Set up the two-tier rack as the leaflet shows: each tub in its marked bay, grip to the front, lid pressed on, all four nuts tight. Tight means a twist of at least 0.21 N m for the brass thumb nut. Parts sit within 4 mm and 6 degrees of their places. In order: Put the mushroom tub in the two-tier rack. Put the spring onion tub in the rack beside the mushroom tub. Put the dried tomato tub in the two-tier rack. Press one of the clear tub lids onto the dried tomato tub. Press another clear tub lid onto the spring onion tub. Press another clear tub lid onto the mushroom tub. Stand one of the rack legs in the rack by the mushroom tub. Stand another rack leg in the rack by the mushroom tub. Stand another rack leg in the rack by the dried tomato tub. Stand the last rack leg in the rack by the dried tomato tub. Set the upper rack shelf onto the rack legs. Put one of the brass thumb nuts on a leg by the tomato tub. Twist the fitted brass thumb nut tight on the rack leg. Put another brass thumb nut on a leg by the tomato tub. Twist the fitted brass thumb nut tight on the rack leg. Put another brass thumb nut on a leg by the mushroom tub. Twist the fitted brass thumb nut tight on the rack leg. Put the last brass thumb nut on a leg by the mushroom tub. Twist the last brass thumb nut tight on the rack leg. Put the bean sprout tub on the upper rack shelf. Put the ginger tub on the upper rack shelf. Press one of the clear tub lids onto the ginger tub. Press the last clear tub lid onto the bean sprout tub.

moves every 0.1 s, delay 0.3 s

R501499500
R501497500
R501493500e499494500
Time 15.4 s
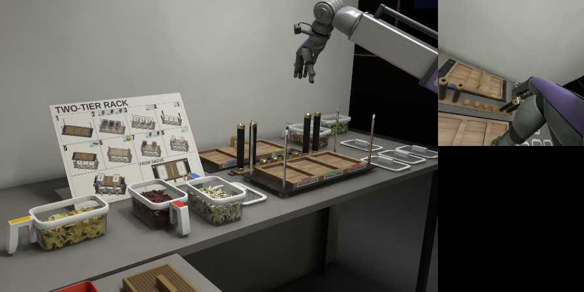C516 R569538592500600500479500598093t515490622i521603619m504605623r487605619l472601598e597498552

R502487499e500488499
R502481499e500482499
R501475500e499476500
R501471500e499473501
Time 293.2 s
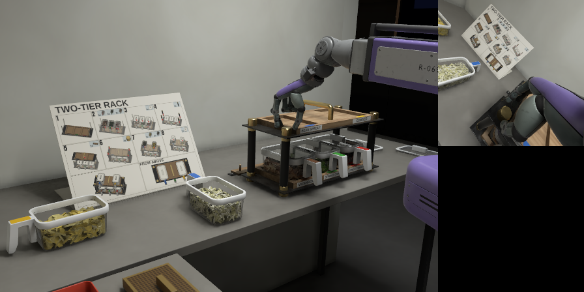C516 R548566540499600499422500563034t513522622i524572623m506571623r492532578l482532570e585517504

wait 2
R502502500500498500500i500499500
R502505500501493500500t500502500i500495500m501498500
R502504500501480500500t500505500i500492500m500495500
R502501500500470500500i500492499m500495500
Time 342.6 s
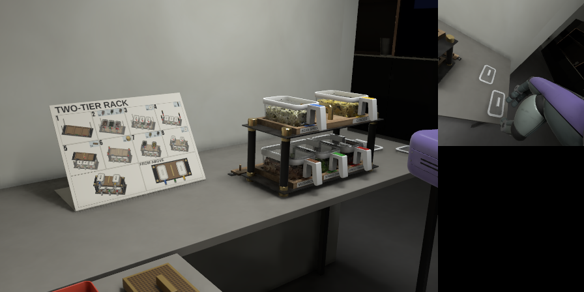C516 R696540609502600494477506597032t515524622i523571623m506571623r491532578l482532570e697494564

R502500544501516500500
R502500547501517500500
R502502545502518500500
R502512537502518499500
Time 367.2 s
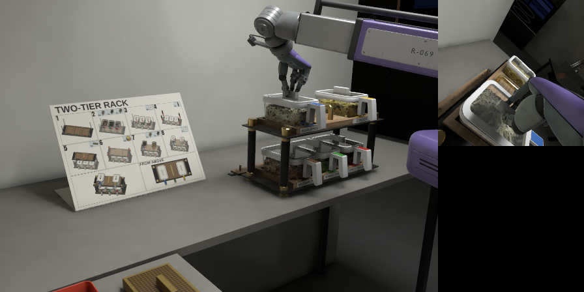C516 R555547568500600499580501560009t515535622i524560622m506559623r492529564l483531557e555501534

R501496499i500501500m500501500
R501489500t500495499i500508500m500505499r500500501l500500501
R502482499501500500500t500498500i500502500m500503500r500500503l500500504
R503471497502499500500t500496501i500505500m500505500r500501505l500499504
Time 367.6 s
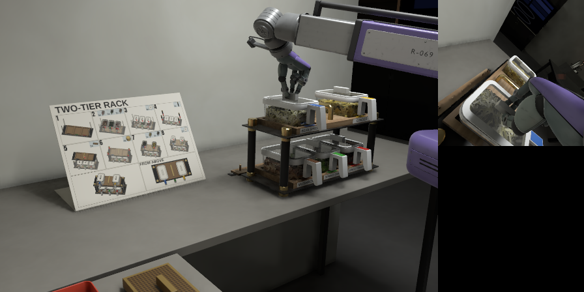C516 R555547567500600499580500560013t515533622i524562623m506561623r492529565l483531556e555500534

R504464492503497501500t500495501i500505500m500506500r499501506l501499506
R508466481505493503500t500492500i500510500m500509500r499501506l500501506
R513472471509489504500t500489500i500512500m500510500r499501506l500501505
R516477466511487505500t500488500i500512500m500511500r500502506
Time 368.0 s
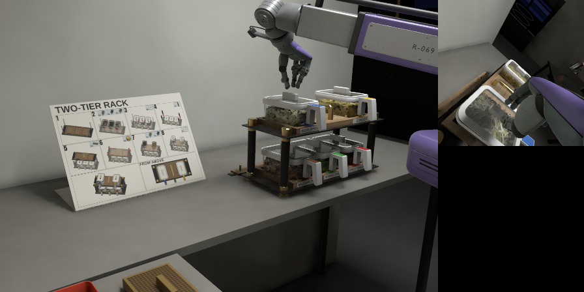C516 R555536566500600501579499562023t515529622i524567623m506566623r492529569l483530560e556492531

R515480466510488505500t500492500i500507500r500501503l500501502
R513484471508490505500i500502500r500501503l500501506
R510488478506492504500
R506493488503495503500
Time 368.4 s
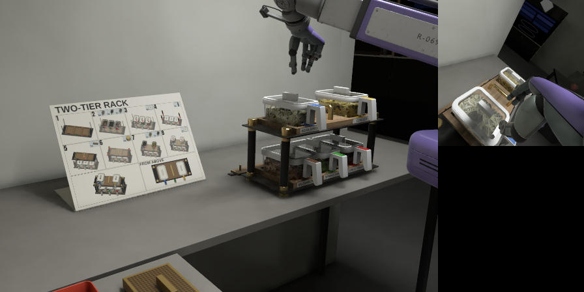C516 R560526554492599514568495573048t515517622i524581623m506579623r491531576l482531565e569486512

R503497496501498501500
hold
hold
hold
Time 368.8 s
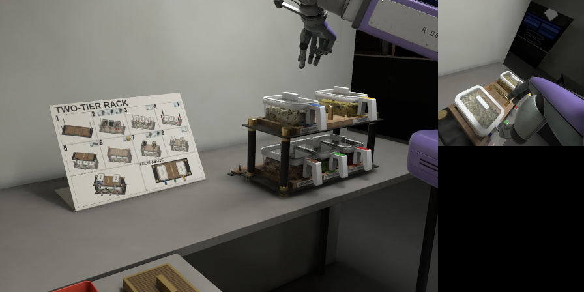C516 R562522548487597519562493578050t515516622i524580623m506580623r491531579l482532570e576485504

hold
hold
R501500501
hold
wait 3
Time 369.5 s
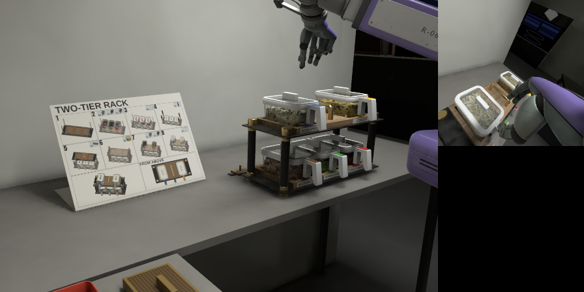C516 R562523548487597519562493578050t515516622i524580623m506580623r491531579l482532570e576485504

hold
hold
hold
hold
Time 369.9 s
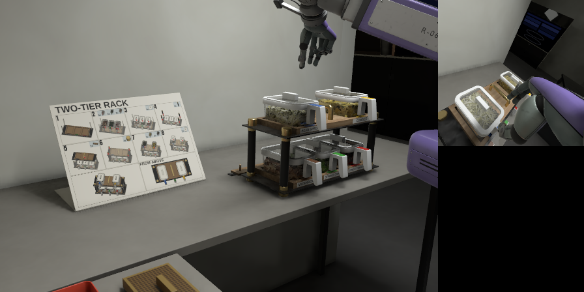C516 R562523548487597519562493578050t515516622i524580623m506580623r491531579l482532570e576485504

hold
hold
hold
hold
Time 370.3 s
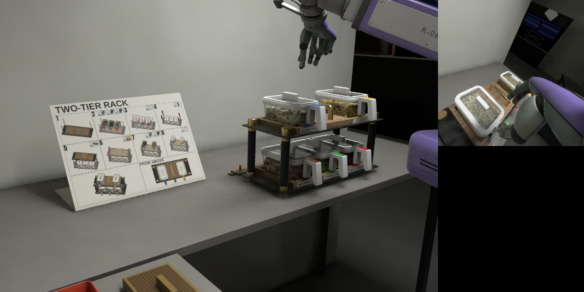C516 R562523548487597519562493578050t515516622i524580623m506580623r491531579l482532570e576485504

done
